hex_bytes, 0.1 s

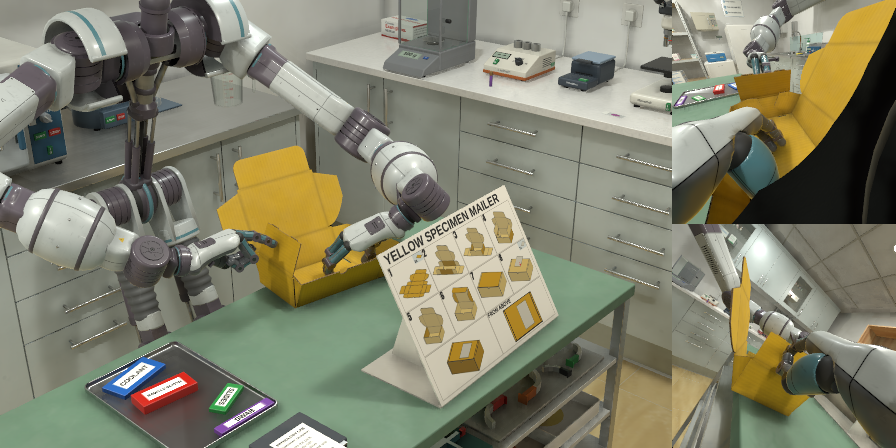R -208 948 1791, 57 77 29, 68 -64 36, 0, tips 45 96 117, 39 136 150, 7 50 80. L 5 999 1921, -30 88 36, 84 7 54, 82, tips 24 -7 154, 30 -110 155, 7 -110 154. Base. Camera 1905, -1 42 91, 100 2 0

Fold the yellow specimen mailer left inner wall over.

7EC7937C47C08007F2FFF8008008008008008008008008008008008008008008004D4800800800800800800800800800800800800
